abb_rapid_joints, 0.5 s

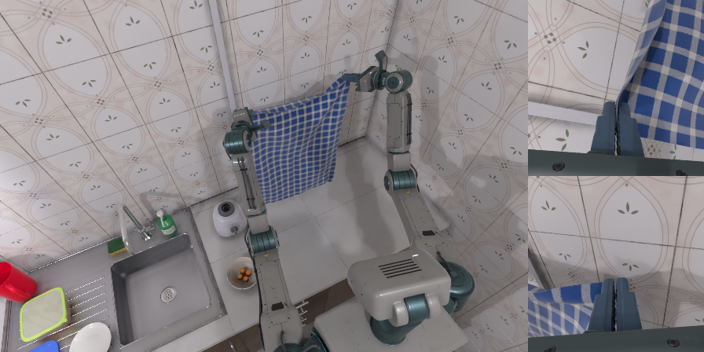R joints 79 24 69 45 -82 -19, 830 -392 1536, 89 36 -30, 37 -93 0, 2. L joints 75 -13 75 18 -79 -86, 829 14 1523, 82 -51 -26, -36 -10 -93, 2. Torso joints 857. Camera -10 277 2236, 60 -20 -77, -41 -91 -8
T_ROB_R: MoveAbsJ [79.0,23.7,68.9,45.0,-81.8,-19.0], vmax, fine, tool0;
T_ROB_R: g_MoveTo 2.2;
T_ROB_L: MoveAbsJ [75.4,-13.0,75.4,18.4,-78.8,-86.3], vmax, fine, tool0;
T_ROB_L: g_MoveTo 2.0;
Set_torso [857.0];

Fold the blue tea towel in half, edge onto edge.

T_ROB_R: MoveAbsJ [78.1,24.0,69.6,43.4,-80.6,-18.0], vmax, fine, tool0;
T_ROB_R: g_MoveTo 1.7;
T_ROB_L: MoveAbsJ [74.1,-13.3,75.6,19.8,-77.9,-85.1], vmax, fine, tool0;
T_ROB_L: g_MoveTo 0.0;
